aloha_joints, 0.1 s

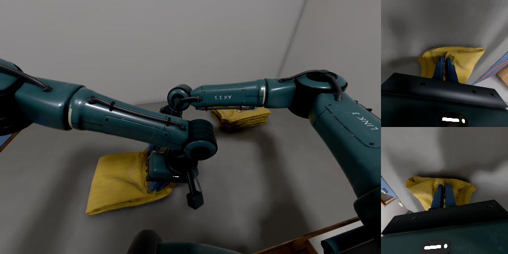R joints 93 27 -99 94 -73 55 61, 472 18 820, 0 50 -86, 0 -86 -50, 7. L joints 104 -4 -108 103 97 -100 102, 343 14 817, 17 49 -86, -4 87 49, 7. Torso joints 255. Base. Head -14 39. Camera 112 -21 1194, 75 -19 -63, -25 -97 0
[1.821, -0.062, -1.883, 1.800, 1.695, -1.743, 1.789, 0.06, 1.621, 0.468, -1.732, 1.633, -1.282, 0.954, 1.060, 0.06, 0.255, 0.000, 0.000, 0.000, -0.249, 0.681]

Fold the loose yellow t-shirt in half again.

[1.816, -0.087, -1.880, 1.770, 1.701, -1.751, 1.781, 0.22, 1.621, 0.489, -1.732, 1.645, -1.283, 0.955, 1.051, 0.22, 0.255, 0.000, 0.000, 0.000, -0.248, 0.684]
